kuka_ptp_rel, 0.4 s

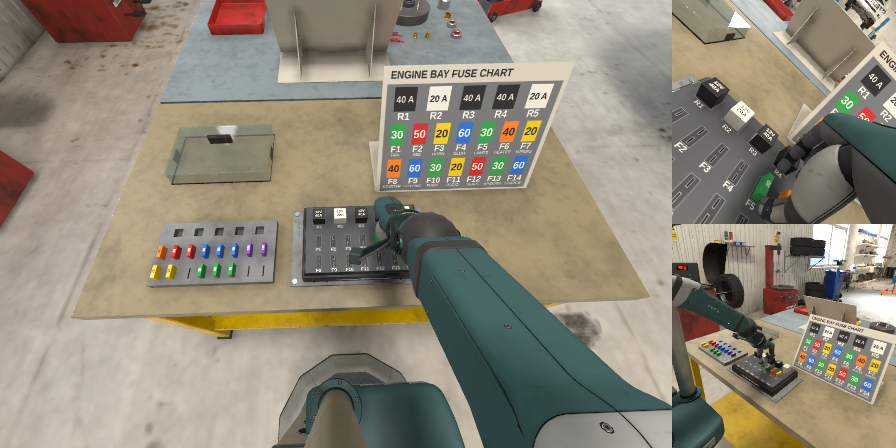R joints -90 5 123 15 0, 45 484 101, 0 0 -100, 0 100 0, 20, tips 15 22 124, 15 71 126, 7 43 71. Torso joints 480. Base. Head 88 62. Camera -58 237 613, 2 47 -88, 100 -4 0

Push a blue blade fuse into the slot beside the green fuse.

SET_middle({middle_x -0.5, middle_y 0.2, middle_z 0.9})
SET_base({forward -6.6, left 0.0, turn_left -0.01})
